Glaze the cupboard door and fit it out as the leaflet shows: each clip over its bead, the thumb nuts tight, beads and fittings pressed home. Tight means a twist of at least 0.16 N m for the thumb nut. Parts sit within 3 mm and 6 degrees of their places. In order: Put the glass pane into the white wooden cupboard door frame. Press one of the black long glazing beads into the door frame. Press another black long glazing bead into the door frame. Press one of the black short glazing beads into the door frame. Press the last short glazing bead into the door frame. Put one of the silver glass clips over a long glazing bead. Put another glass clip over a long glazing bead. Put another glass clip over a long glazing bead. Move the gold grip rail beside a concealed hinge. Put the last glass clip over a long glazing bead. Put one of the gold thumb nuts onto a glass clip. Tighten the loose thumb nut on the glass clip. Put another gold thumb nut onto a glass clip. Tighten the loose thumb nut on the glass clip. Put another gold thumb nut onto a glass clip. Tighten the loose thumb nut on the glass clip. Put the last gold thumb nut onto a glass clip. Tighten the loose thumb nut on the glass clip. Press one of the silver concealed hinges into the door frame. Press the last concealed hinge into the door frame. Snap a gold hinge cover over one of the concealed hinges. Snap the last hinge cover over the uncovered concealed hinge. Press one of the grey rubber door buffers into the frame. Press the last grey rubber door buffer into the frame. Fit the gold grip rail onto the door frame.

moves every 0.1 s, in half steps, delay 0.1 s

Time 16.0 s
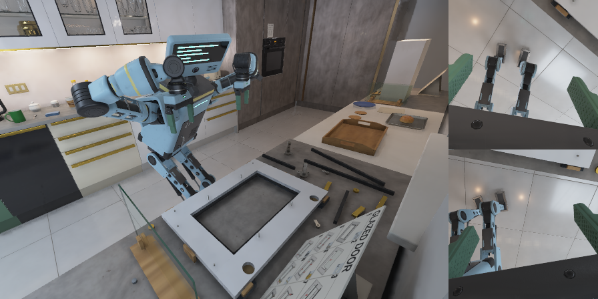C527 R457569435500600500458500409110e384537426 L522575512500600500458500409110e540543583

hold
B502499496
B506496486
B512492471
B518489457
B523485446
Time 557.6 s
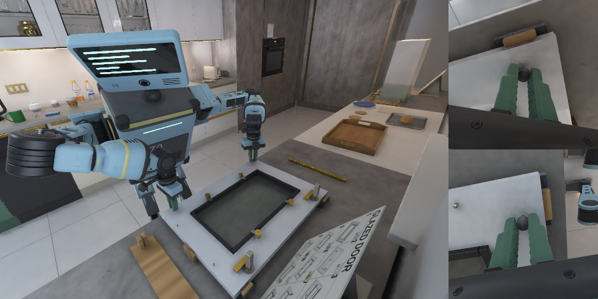C527 R444638398500600500430500571013e388550356 L531638477500600500598500521013e539573553

L498508500
L500508500
L502508500
L500506500
L500506500
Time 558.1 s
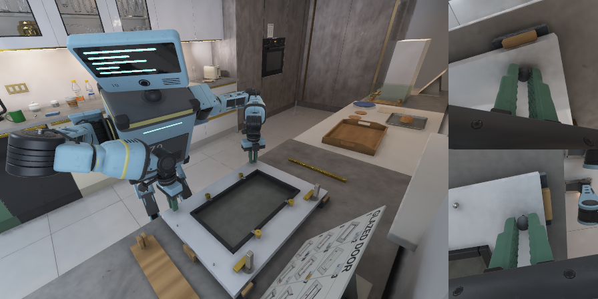C527 R444638398500600500430500571013e388550356 L531639477500600500598500522013e539574553

L500508500
L500500500
hold
hold
hold
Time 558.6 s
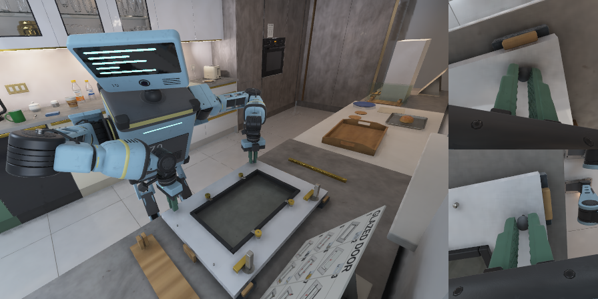C527 R444638398500600500430500571013e388550356 L531640477500600500598500521013e539574553

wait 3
R500502500
R500506500
R502508500
R502508500
R500508500
R500506500
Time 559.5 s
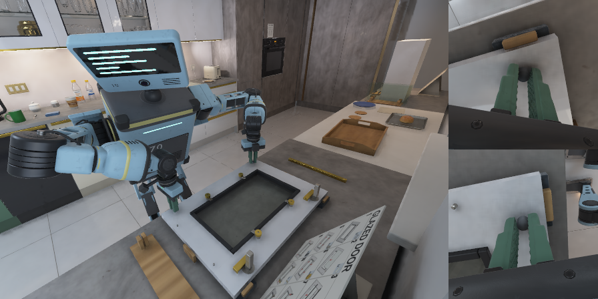C527 R444639398500600500430500571013e389551356 L531640477499600500598500521013e539574553

R500500500
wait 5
L500502500
L500504502
L500506502
L500508502
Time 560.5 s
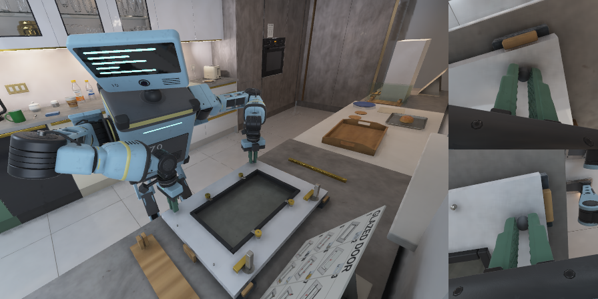C527 R444639398500600500430500571013e389551356 L531640477500600500598500521013e539574553

L500508500
L500508500
L500508500
L502508500
hold
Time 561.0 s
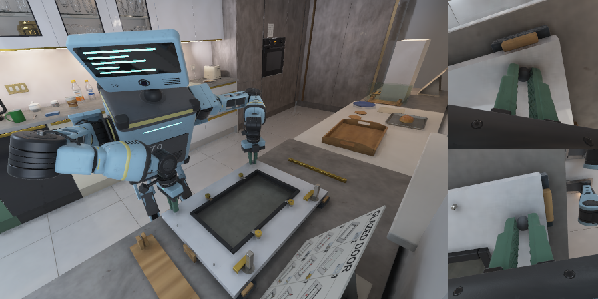C527 R444639398500600500430500571013e389551356 L531641477500600500598500521013e539574553

hold
R500500500
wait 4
R500502500
R500504500
R500508500
R500510500
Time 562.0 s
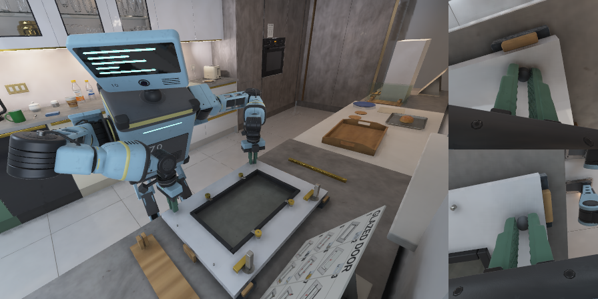C527 R444639398501600500430501571013e389551356 L531641477500600500598500521013e539574553

R500510500
R500508500
R500508500
R500510500
R498512500
hold
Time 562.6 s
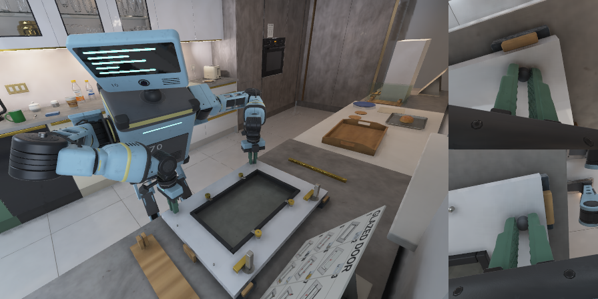C527 R444641398501600500430501571013e389552356 L531641477500600500598500521013e539574553

R498514500
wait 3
R498510500
R498508500 L502506502
R498506500 L502504502
R500504502500500502521 L502504502500500500521
hold
hold
